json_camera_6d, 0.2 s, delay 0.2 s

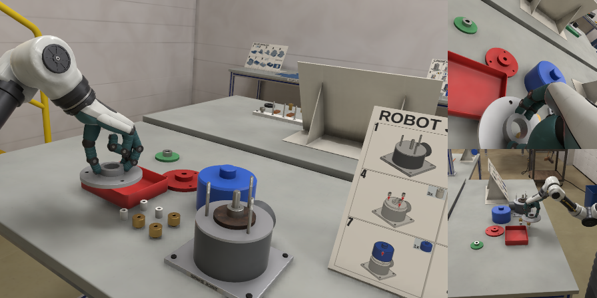R -216 30 692, -8 94 33, 82 -13 55, 38, tips 15 20 124, 24 73 126, 6 73 125, -10 43 56, -22 42 51. Base. Camera 387, 8 -94 -33
{"arm": {"position": [-0.216, 0.030, 0.692], "rotation": [-0.563, -0.319, 0.762, 0.822, -0.127, 0.555], "gripper": 0.038, "thumb": [0.015, 0.020, 0.124], "index": [0.024, 0.073, 0.126], "middle": [0.006, 0.073, 0.125], "ring": [-0.010, 0.043, 0.056], "little": [-0.022, 0.042, 0.051]}, "base": [0.000, 0.000, 0.000]}

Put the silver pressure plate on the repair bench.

{"arm": {"position": [-0.273, 0.049, 0.701], "rotation": [-0.569, -0.319, 0.758, 0.818, -0.127, 0.560], "gripper": 0.023, "thumb": [0.017, 0.049, 0.117], "index": [0.022, 0.057, 0.122], "middle": [0.006, 0.060, 0.121], "ring": [-0.011, 0.042, 0.056], "little": [-0.021, 0.041, 0.052]}, "base": [0.000, 0.000, 0.000]}
